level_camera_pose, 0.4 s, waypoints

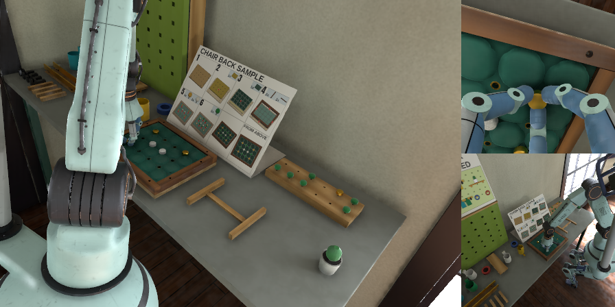R -247 626 878, 0 100 0, -53 0 85, 11, tips 0 -14 145, 11 6 146, -13 7 146. Base. Camera 678, 7 59 81, 99 -12 0
R438657470500600500447500585011t500500500i500500500m500500500 B500500500

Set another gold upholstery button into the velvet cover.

R438657470500600500447500585019t500495500i505502501m495503501
